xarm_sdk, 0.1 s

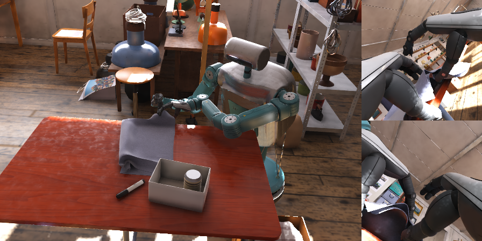R 575 -267 811, 66 73 -18, 12 13 98, 80, tips 15 -1 125, 21 95 125, 4 94 125. L 557 -232 770, 69 -21 -69, -66 20 -72, 76, tips 15 -1 125, 21 -92 126, 4 -92 125. Camera 1559 921 1684, -59 -61 -52, -74 67 5
right.set_servo_cartesian([575.4, -267.2, 811.5, 100.1, 0.1, 138.0])
right.set_gripper_position(710)
right.move_thumb(15.2, -0.8, 124.7)
right.move_index(21.2, 94.6, 125.0)
right.move_middle(4.4, 94.0, 125.3)
left.set_servo_cartesian([556.5, -232.3, 769.6, -133.8, 0.2, -107.0])
left.set_gripper_position(674)
left.move_thumb(15.0, -0.9, 124.6)
left.move_index(21.1, -92.2, 125.5)
left.move_middle(3.7, -91.9, 125.0)

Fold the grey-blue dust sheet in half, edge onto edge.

right.set_servo_cartesian([575.3, -267.3, 811.4, 100.1, 0.1, 138.0])
right.set_gripper_position(708)
right.move_thumb(15.3, -0.7, 124.8)
right.move_index(21.1, 94.0, 125.2)
left.set_servo_cartesian([557.3, -233.5, 773.1, -133.8, 0.1, -107.0])
left.set_gripper_position(487)
left.move_thumb(15.0, -12.2, 124.6)
left.move_index(21.1, -80.8, 125.5)
left.move_middle(3.7, -79.6, 125.0)
